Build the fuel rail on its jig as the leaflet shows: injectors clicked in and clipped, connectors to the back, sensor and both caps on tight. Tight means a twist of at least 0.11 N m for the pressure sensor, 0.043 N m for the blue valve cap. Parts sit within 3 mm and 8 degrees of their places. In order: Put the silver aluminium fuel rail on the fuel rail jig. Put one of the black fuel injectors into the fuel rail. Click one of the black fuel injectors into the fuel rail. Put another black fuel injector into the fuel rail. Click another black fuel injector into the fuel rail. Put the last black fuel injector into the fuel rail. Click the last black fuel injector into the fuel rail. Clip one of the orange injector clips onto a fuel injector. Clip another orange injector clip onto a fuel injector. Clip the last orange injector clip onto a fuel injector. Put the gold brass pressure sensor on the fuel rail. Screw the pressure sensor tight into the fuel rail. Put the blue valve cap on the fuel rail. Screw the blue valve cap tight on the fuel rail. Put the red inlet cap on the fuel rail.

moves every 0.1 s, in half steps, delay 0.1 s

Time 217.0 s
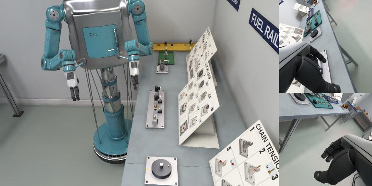C535 R404668487500600500517500402037t515521624i521573625m504573625e348650554 L481672516500600500476500597045t515494624i515413626m506457574e502655600

L484502508502466499500e484502485
L486500507500472500500e488502483
L491500505500480500500e492502488
L495500504500488500500
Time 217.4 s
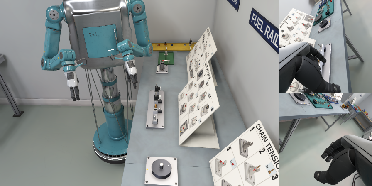C535 R404668487500600500517500402037t515521624i521573625m504573625e348650554 L478672518500600500454500589045t515494624i515413626m506457574e500656597

L498500501
hold
hold
hold
B499502506
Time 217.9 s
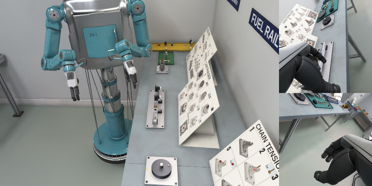C535 R404668487501600500517500402037t515521624i521573625m504573625e348650554 L477672518500600500451500587045t515494624i515413626m506457574e499656597

B498505516
B496508528
L503500501500498500500 B495511539
B493514549
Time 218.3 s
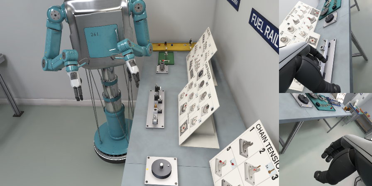C535 R411668488501600500522500402037t515521624i521573625m504573625e352650551 L482672522500600500447500585045t515494624i515413626m506457574e500656601

B492517558
B491519565
B490520571
B489521574
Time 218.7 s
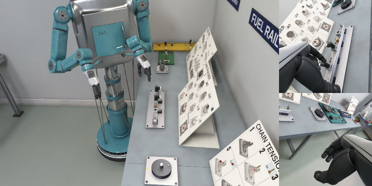C535 R439668492500600500541500409037t515521624i521573625m504573625e371650541 L503672539500600500431500572045t515494624i515413626m506457574e504656624

B489521576
B489521577
B489521576
B490521572
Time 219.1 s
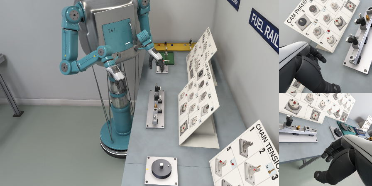C535 R471668504500600500561500421037t515521624i521573625m504573625e393650536 L521672565500600500416500554045t515494624i515413626m506457574e503656647

B491519567
B491517560
B492515552
B494512543
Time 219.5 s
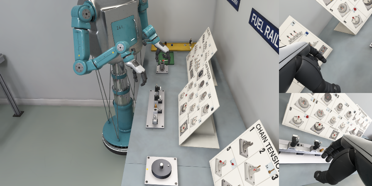C535 R492668518500600500574500433037t515521624i521573625m504573625e407650535 L531672587500600500407500538045t515494624i515413626m506457574e500656662

B496509533
B498506521
B499503509
hold
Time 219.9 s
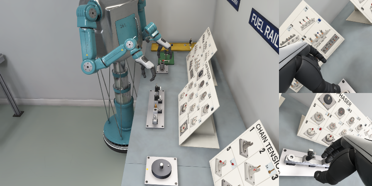C535 R504668528500600500581500441037t515521624i521573625m504573625e418650536 L535672601500600500404500528045t515494624i515413626m506457574e496656672

hold
hold
hold
hold
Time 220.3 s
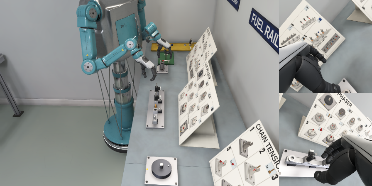C535 R504668528500600500581500441037t515521624i521573625m504573625e417650536 L535672601500600500404500528045t515494624i515413626m506457574e496656672

hold
L532500525500484500500
L564500549500470500500
L580500565500462500500
L577500568500460500500
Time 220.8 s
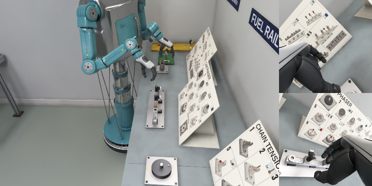C535 R504668528500600500581500441037t515521624i521573625m504573625e417650536 L542672606500600500402500518045t515494624i515413626m506457574e497656673

L567500574500458500500e512496515
L554500581502458499500e505496521
L537500591502458499500e494496530
L522500598502460499500
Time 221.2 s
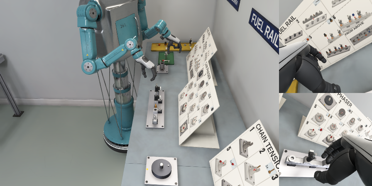C535 R504668528500600500581500441037t515521624i521573625m504573625e417649536 L556672621500600500401500488045t515494624i515413626m506457574e499655676

L513500602500460500500
L511498602499460498500
L509500603502460499500
L509500603502460499500
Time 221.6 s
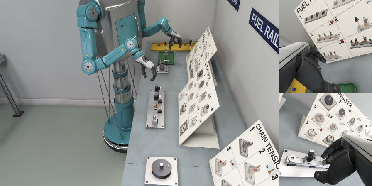C535 R504668528500600500581500441037t515521624i521573625m504573625e417649536 L559672645500600499410500457045t515494624i515413626m506457574e492653685

L511500602502460499500e483492529
L511500602502460499500e486492526
L511500602502460499500e488492521
L509500603502460499500
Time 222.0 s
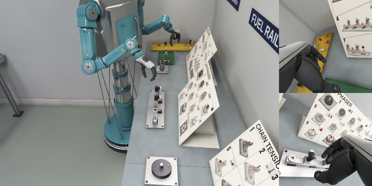C535 R504668528500600500581500441037t515521624i521573625m504573625e417650536 L562672666500600500426500433045t515494624i515413626m506457574e488652690

L509500603502460499500
L511500602501458502500
L511500602501460502500
L515500601502460499500e515494514
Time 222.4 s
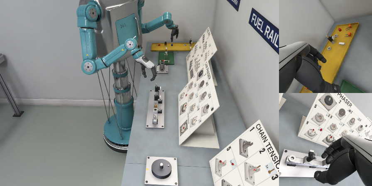C535 R504668528500600500581500441037t515521624i521573625m504573625e417650536 L563672688500600499449499414045t515494624i515413626m506457574e488651692

L523500594502460499500e532496512
L538500582502460499500e554498504
L561500565502460499500e581496495
L581500550502460499500e602488489
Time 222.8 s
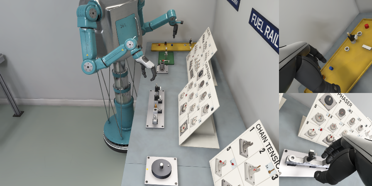C535 R504668528500600500581500441037t515521624i521573625m504573625e418650536 L569672707500600499476499403045t515494624i515413626m506457574e499650693

L592500539502460499500e615480483
L597504535502460499500e618470479
L599512533502460499500
L594520532502460499500
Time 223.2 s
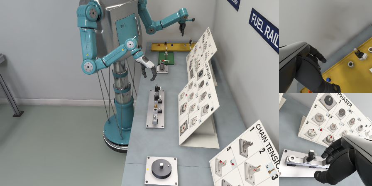C535 R504667528500600500581500441037t515521624i521573625m504573625e417649536 L588673715499600500505500400045t515495624i515413626m506457574e523644689

L584530527501464497500
L570532524501470497500
L548528515501480497500
L529518509501488497500
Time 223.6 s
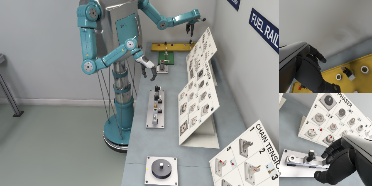C535 R504668528500600500581500441037t515521624i521573625m504573625e417649536 L604679721499600499530500404045t515495624i515413626m506457574e541633685

L513510502
L504502501502500499500
hold
hold
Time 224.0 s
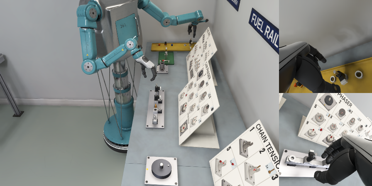C535 R504668528500600500581500441037t515521624i521573625m504573625e417649536 L607680722500600500533500406045t515495624i515413626m506457574e543632684

L502516499t500495500i500504500
L502532499500502500500
L502544499t500495500i500504500
L502550499500502500500t500495500i500504500
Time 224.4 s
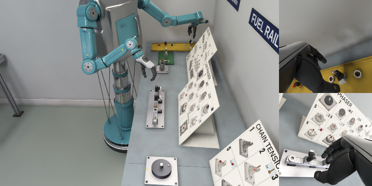C535 R504668528500600500581500441037t515521624i521573625m504573625e417649536 L607685722500600500532500405039t515491624i515416626m506457574e543631683

L502548499t500496500i500504500
L500542500t500496500i500504500
L500530500t500496500i500505500
L500520500i500505500
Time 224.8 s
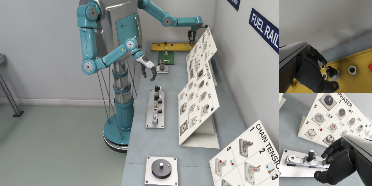C535 R504668528500600500581500441037t515521624i521573625m504573625e417649536 L607694722499600500531500405032t515486624i515420626m506457574e545630682

Lt500496500i500505500
Lt500496500i500506500
Lt500496500i500506500
Lt500496500i500506500
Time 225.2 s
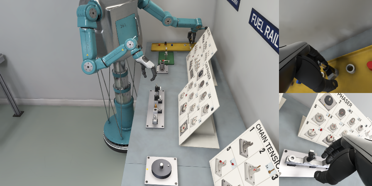C535 R504668528500600500581500441037t515521624i521573625m504573625e417649536 L607696722500600500531500405025t515482624i515427626m506457574e546629682

Lt500496500i500506500
Lt500499500i500502500
Lt500494499i500507498m500500499
L500490500500502500500t501487497i502514496m500500497
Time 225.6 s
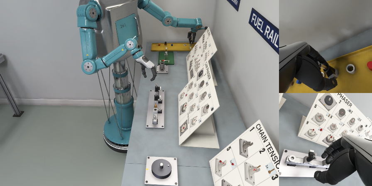C535 R504668528500600500581500441037t515521624i521573625m504573625e417649536 L607696722500600500531500405021t515480624i515430626m506457574e546630682

L500468500t501482496i502519494
L500442500499506498500m500500497
L500422500500514500500t501482496i502518495m500500497
L499416498500522500500m500500497
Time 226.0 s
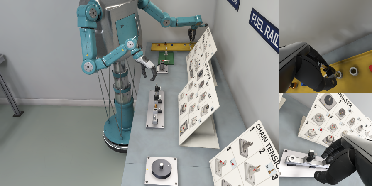C535 R504668528500600500581500441037t515521624i521573625m504573625e417649536 L607687722501600500528500404019t515479624i515432625m506457571e543632683

L496418495500530500500t502481496m500500497
L492434488500538500500
L487454481500540500500m500500497
L485472476498540501500e460520525
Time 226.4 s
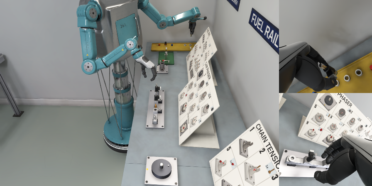C535 R504668528500600500581500441037t515521624i521573625m504573625e417649536 L606671719501600500501500400019t515479624i515432625m506457567e534638688

L484482474498540501500m500500497
L484486474500540500500
L482486474500540500500
L482486474500540500500m500499498
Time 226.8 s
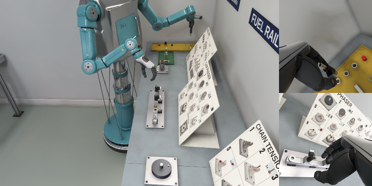C535 R504668528500600500581500441037t515521624i521573625m504573625e417649536 L602668714501600500473500404019t515479624i515432625m506457564e525642693

L484486474498540501500
L484488472498540501500
L482490473500540500500
L482492473500540500500
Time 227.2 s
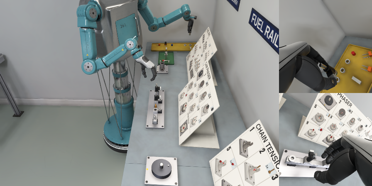C535 R504668528500600500581500441037t515521624i521573625m504573625e417649536 L599665708501600499446500416020t515479624i515432625m506456563e517644696

L482494473498540501500e466500525
L484496472498540501500
L484498472500540500500
L481500471498540501500
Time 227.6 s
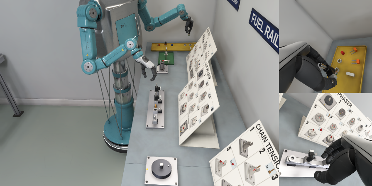C535 R504668528500600500581500441037t515521624i521573625m504573625e417649536 L596664703500600499426499433020t515479624i515432625m506456563e512644700

L480500469498540501500
L481500471498540501500
L481500471500540500500
L481500471500540500500
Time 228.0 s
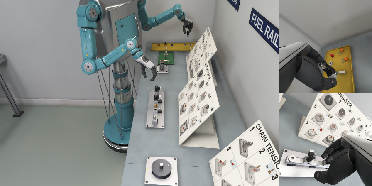C535 R504668528500600500581500441037t515521624i521573625m504573625e417649536 L591664696499600499408499460020t515479624i515432625m506456563e504644704

L481500471498540501500
L484500472498540501500
L484500472498540501500
L481500471500540500500
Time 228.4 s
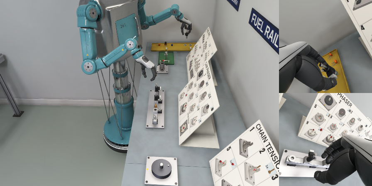C535 R504668528500600500581500441037t515521624i521573625m504573625e417649536 L587664690499600499401499488020t515479624i515432625m506456563e499642708

L481500471500540500500
L481500471498540501500
L483498470498540501500
L481500471498540501500
